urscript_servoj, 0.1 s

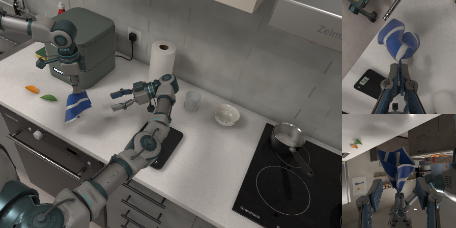R joints 84 13 -69 34 138 -110 -93, 556 -48 159, -58 73 -36, -78 -62 1, 55. L joints 133 23 -114 94 125 -78 10, 476 56 227, 5 -7 -100, 78 62 -1, 2. Torso joints 351. Base. Camera -93 -518 931, 66 24 -71, 46 -88 14
servoj([1.4740, 0.2252, -1.2056, 0.5904, 2.4166, -1.9192, -1.6319]) # right
rq_move(108) # right
servoj([2.3126, 0.3928, -1.9816, 1.6486, 2.1895, -1.3616, 0.1821]) # left
rq_move(250) # left
set_torso([0.351])
set_base([0.000, 0.000, 0.0000])

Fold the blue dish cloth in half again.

servoj([1.4610, 0.2315, -1.2034, 0.6190, 2.4148, -1.9007, -1.6247]) # right
rq_move(159) # right
servoj([2.3123, 0.3929, -1.9813, 1.6481, 2.1897, -1.3619, 0.1810]) # left
rq_move(255) # left
set_base([0.000, 0.000, 0.0001])
